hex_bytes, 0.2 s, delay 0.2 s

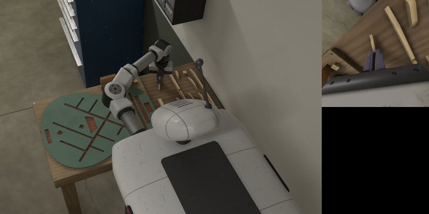R 93 1399 1272, 0 100 0, 100 0 -1, 6. Base. Camera 1404, 6 78 62, 100 -7 0

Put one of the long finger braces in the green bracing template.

77C79A6E380080182CFFF800800800
